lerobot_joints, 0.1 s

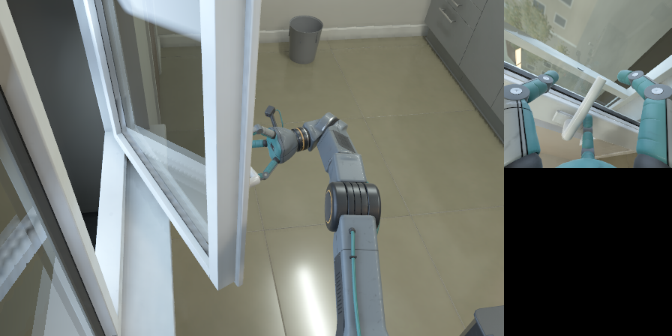R joints 99 64 47 25 143 12, 198 -610 1174, 97 23 0, 0 0 -100, 99, tips 0 -57 146, 50 28 146, -50 28 146. Torso joints 544. Camera 327 188 1989, -14 -67 -73, -99 15 5
{"j1.pos": 99.0, "j2.pos": 63.7, "j3.pos": 46.6, "j4.pos": 25.4, "j5.pos": 143.4, "j6.pos": 11.7, "grip.pos": 69, "thumb_x.pos": 0.0, "thumb_y.pos": -57.1, "thumb_z.pos": 146.4, "index_x.pos": 49.9, "index_y.pos": 28.4, "index_z.pos": 146.5, "middle_x.pos": -49.9, "middle_y.pos": 28.4, "middle_z.pos": 146.5, "t1.pos": 544.5}

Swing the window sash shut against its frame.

{"j1.pos": 99.0, "j2.pos": 63.7, "j3.pos": 46.6, "j4.pos": 25.3, "j5.pos": 143.4, "j6.pos": 11.8, "grip.pos": 56, "thumb_x.pos": 0.0, "thumb_y.pos": -33.1, "thumb_z.pos": 152.4, "index_x.pos": 39.9, "index_y.pos": 24.4, "index_z.pos": 152.5, "middle_x.pos": -39.9, "middle_y.pos": 23.4, "middle_z.pos": 152.5, "t1.pos": 544.5}
